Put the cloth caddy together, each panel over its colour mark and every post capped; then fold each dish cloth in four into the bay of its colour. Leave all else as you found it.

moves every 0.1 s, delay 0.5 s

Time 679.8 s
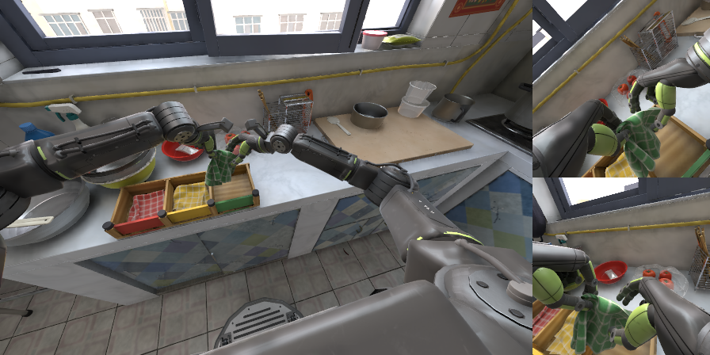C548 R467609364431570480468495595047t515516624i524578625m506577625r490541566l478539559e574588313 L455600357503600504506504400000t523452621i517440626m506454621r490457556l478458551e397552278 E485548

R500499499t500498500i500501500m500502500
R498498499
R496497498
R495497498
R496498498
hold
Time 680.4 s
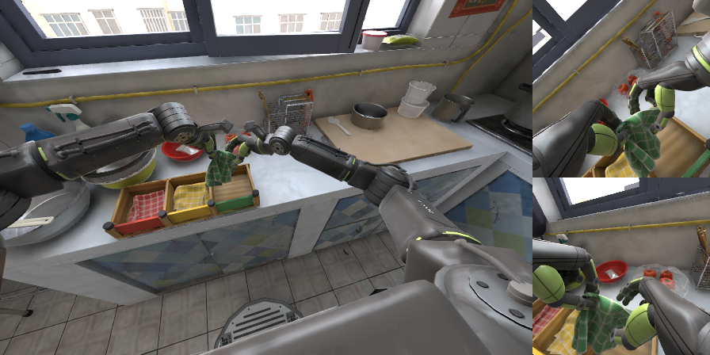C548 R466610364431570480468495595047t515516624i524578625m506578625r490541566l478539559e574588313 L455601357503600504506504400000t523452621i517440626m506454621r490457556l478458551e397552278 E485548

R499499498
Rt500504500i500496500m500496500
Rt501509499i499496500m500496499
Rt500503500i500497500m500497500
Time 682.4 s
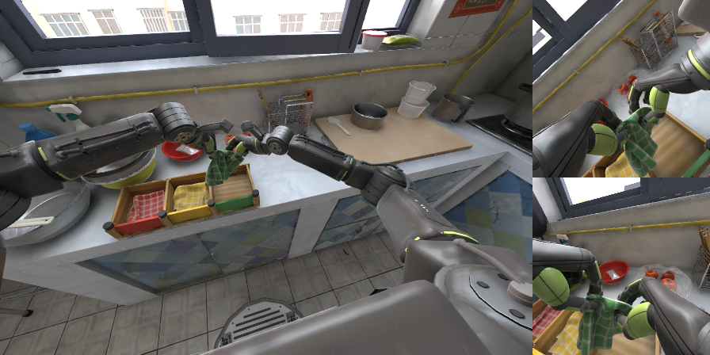C548 R464609364431570480468495595000t517544619i523560623m506559622r490540562l479540556e573588313 L455601357503600504506504400000t523452621i517440626m506454621r490457556l478458551e397552278 E485548

Rt502520490i499487495m499488495l500501498
Rt502522489i498485494
Rm499487494r499501499l500501499
hold
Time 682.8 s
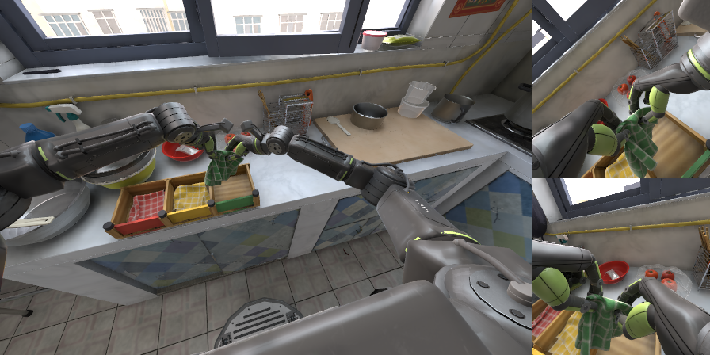C548 R464609364431570480468495595000t517544620i522559624m506558623r490540559l479540553e573588313 L455601357503600504506504400000t523452621i517440626m506454621r490457556l478458551e397552278 E485548

Rt502523488i498484494r499501499
Rm499486493r500501499
hold
hold
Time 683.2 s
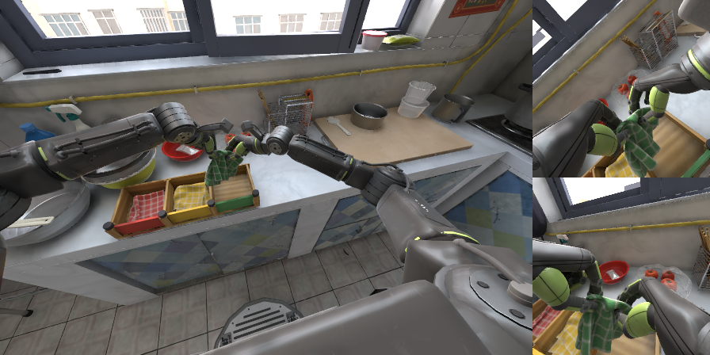C548 R464609364431570480468495595000t517544621i523560624m506558624r490542557l478541551e573588313 L455601357503600504506504400000t523452621i517440626m506454620r490457556l478458551e397552278 E485548

hold
hold
hold
hold
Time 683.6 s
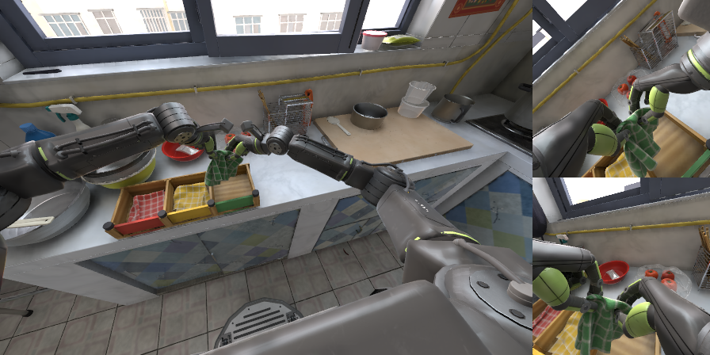C548 R464609364431570480468495595000t517544621i523560625m504557624r490543556l478542551e573588313 L455601357503600504506504400000t523452621i517440626m506454621r490457556l478458551e397552278 E485548

hold
hold
hold
R501498498 L500498499501501499500
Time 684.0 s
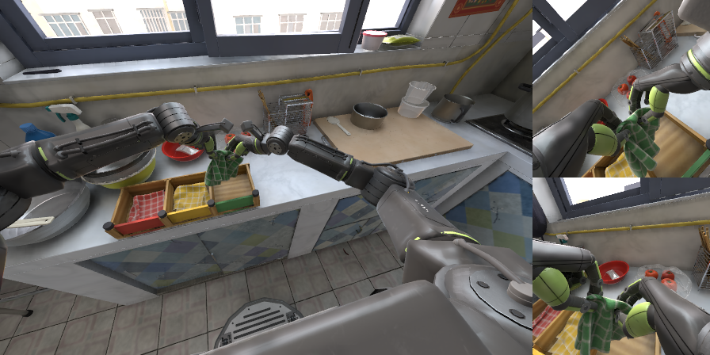C548 R464609364431570480468495595000t517544621i523560625m504557624r490543556l478542551e573588313 L455601357503600504506504400000t523452621i517440626m506454621r490457556l478458551e397552278 E485548

R501497498501499499500 L500498498501501498500
R501496497503499497500 L499499497501501497500
R502495496504498496500 L499499496502502495500
R503495495504498496500 L498499496502503494500
R503495495504498496500 L498499495502503494500
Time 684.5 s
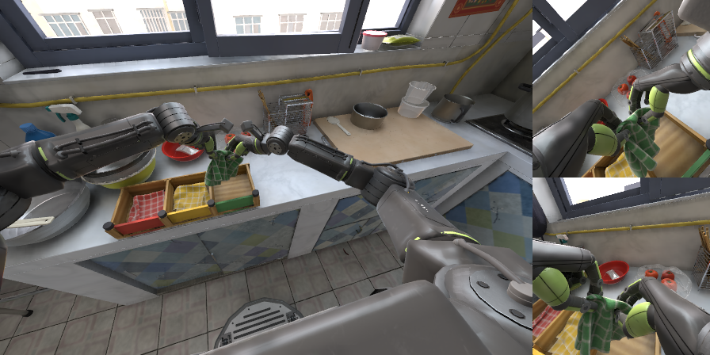C548 R465609364431570480468495595000t517544621i523560625m504557624r490543556l478542551e573588313 L455600357504600504505504400000t523452621i517440626m506454621r490457556l478458551e397552278 E485548

R503495496504498495500 L499500496502503494500
R503495496504497495500 L499500496502503494500
R503495495504497495500 L499500496502502494500
R502495495504497495500 L498500495502502495500
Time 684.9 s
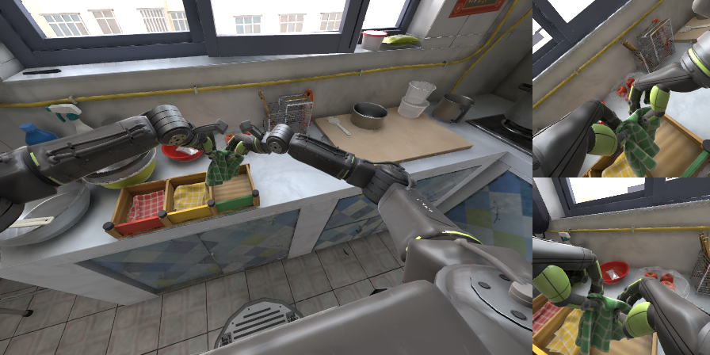C548 R466608363435574482465492593000t517544621i523560625m504557624r490543556l478542551e574587314 L455600356510599506503506400000t523452621i517440626m506454621r490457556l478458551e394554275 E485548

R502495495504498495500m501487494 L499500495501502496500
R502495494504498495500 L500499495501501498500e497500497
R503495494504497494500 L501499496501501499500e498499498
R503495494504497494500t502524488i497483494 L501499496501500499500e498500498
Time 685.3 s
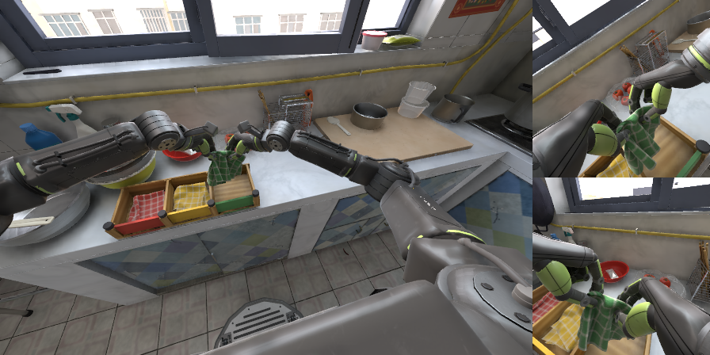C548 R467607361441579485461489591000t517544621i523560625m504557624r490543556l478542551e574584315 L454601355519598509500509400000t523452621i517440626m506454620r490457556l478458551e390557272 E485548

R503495493503497494500 L501500495500500498500
R503495493503497494500m501487493 L501501495
R502494494504497493500t502525487i498482493m501486493 L500499496501501499500
R501495494504497493500 L500500496
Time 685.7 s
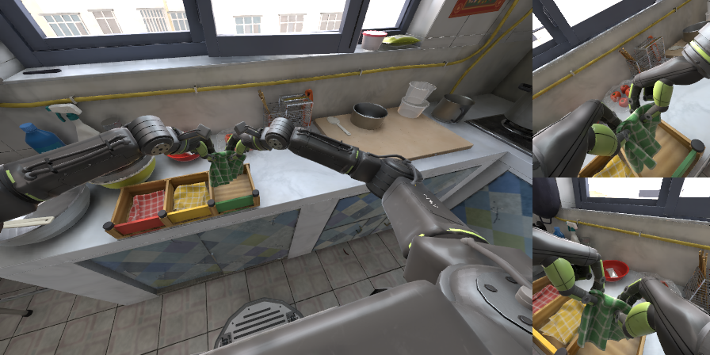C548 R468605359448585487457487589000t517544621i523560625m505556624r490543556l478542551e575582316 L454601353523597510498510401000t523452621i517440626m506454620r490457556l478458551e388558270 E485548

R501494494504498494500 L500500496500500499500
R502495494503498495500t501526486i497481492 L501500496500500499500
R502496495502498496500 L501499496
R501496496 L500499497
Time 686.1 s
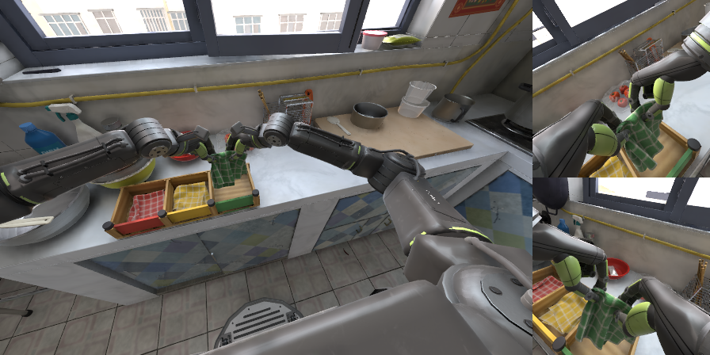C548 R470603357457590490452487586000t518544621i523560626m508556624r490543556l478542551e574579317 L455601352525596510498511401000t523452621i517440626m506454620r490457556l478458551e387558269 E485548

R500497497501499499500
L499500499500500499500
hold
L500499499500500500500
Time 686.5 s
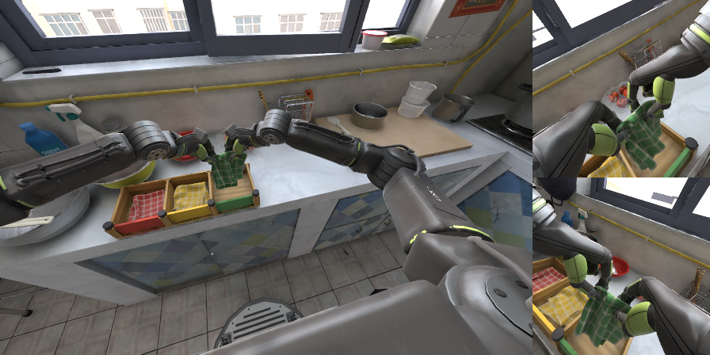C548 R470602355464593493448486584000t519544622i524559626m509557624r490543556l478542551e573576318 L455601350526596510498512401000t523452621i517440626m506454620r490457556l478458551e386558268 E485548

hold
hold
R501499499
hold
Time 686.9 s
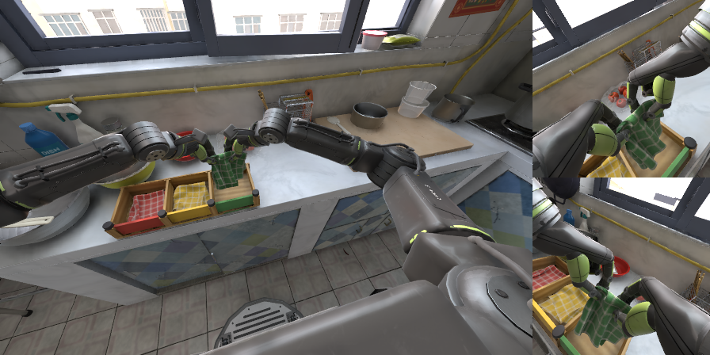C548 R470602355466594494447486584000t519544622i524560626m509556624r490543556l478542551e573576318 L455601350527596510498512401000t523452621i517440626m506454620r490457556l478458551e386559267 E485548

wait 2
R501499497 L501500497
R502499494e503496500 L502500493
R504498489e505497499 L503500488
R505498484 L504500483
R507499479 L505500480
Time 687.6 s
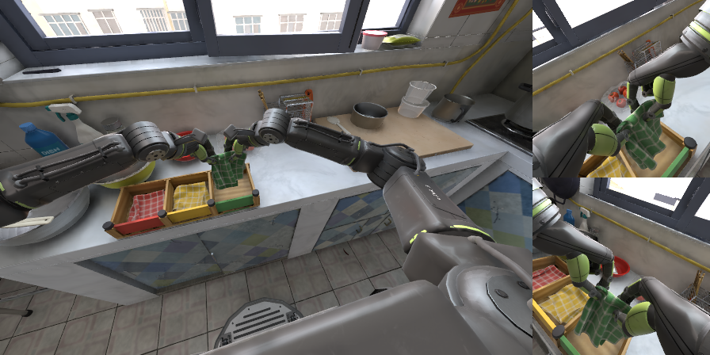C548 R470602355465594494447486584000t519544622i524560626m509557624r490543556l478542551e573576318 L455601350527596510498512401000t523452621i517440626m506454620r490457556l478458551e386559267 E485548

R507499477 L506499478
R507498477 L507498477
R507498478 L506499477
R507499478 L506500478
